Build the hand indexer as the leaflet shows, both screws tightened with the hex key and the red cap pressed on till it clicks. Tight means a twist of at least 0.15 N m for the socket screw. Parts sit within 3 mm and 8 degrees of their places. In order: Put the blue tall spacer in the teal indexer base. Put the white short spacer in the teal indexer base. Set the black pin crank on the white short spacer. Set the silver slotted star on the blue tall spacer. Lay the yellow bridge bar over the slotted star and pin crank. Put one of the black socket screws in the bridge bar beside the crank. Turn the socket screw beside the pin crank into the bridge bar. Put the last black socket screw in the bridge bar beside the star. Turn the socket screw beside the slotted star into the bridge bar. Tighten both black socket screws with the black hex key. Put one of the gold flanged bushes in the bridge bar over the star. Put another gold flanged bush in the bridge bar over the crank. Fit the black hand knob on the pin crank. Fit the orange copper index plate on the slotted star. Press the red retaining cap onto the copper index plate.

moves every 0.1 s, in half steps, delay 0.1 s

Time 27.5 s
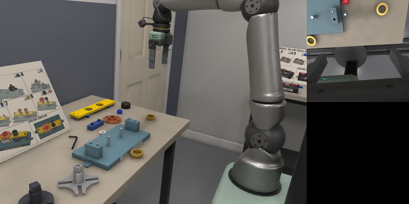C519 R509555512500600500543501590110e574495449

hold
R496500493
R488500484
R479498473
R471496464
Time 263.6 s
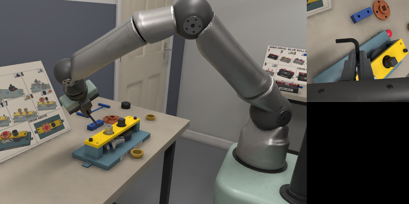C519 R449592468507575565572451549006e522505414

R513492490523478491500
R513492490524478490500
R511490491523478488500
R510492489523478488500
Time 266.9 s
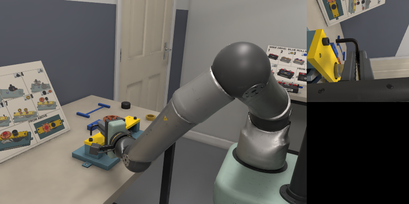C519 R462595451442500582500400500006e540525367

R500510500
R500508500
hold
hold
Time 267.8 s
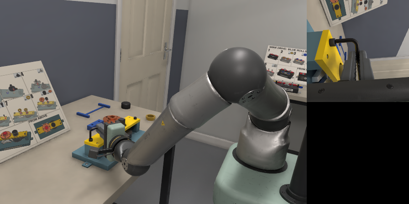C519 R462597451442500582500400500006e539527366

R502502499
hold
R500502500
hold
R500502500
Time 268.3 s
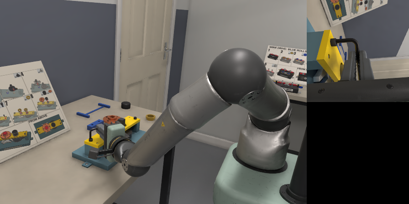C519 R462598451442500582500400500006e539527366

R500504500
hold
R500500500
hold
hold
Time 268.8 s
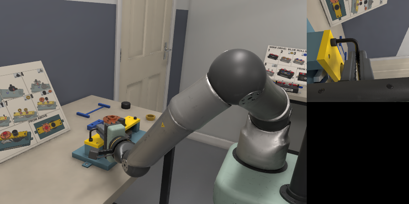C519 R462598451442500582500400500006e539527366

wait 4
R498500501
hold
hold
hold
R499502503
hold
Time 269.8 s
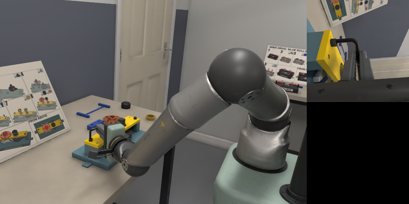C519 R462598451442500582500400500006e539527366

hold
R501500502
hold
hold
hold
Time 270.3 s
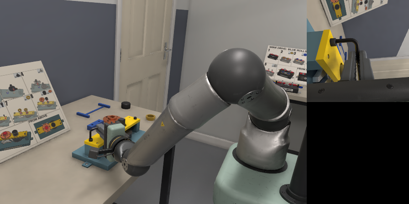C519 R462598451442500582500400500006e539527366

hold
R500502500
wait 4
R500504500
hold
R500502500
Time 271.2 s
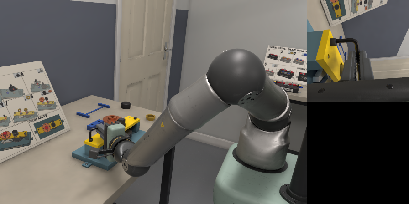C519 R462598451442500582501400500006e538528366

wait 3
R501504497
hold
hold
R500502500
